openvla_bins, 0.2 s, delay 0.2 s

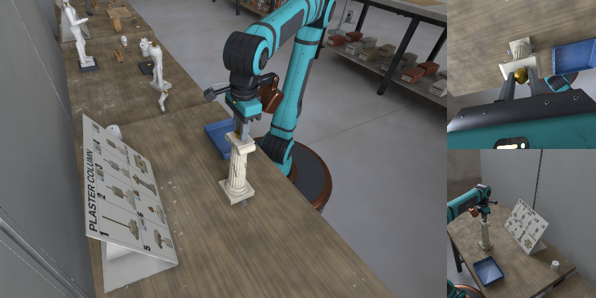R 48 -46 720, -1 73 68, -44 -62 66, 27. Camera 717, 2 -73 -68

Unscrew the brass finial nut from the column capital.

128 129 129 128 128 128 98
